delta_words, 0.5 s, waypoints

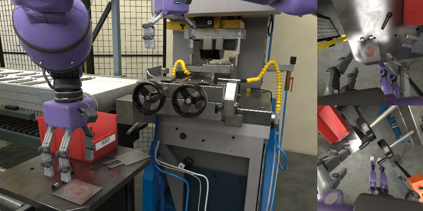R 39 21 830, 0 100 0, 95 0 32, 128. L -209 298 570, 0 100 0, 44 0 90, 96. Camera 1263, 0 25 97, 100 -1 0

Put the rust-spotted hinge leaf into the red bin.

R right 0 L left 2 down 65 away 1
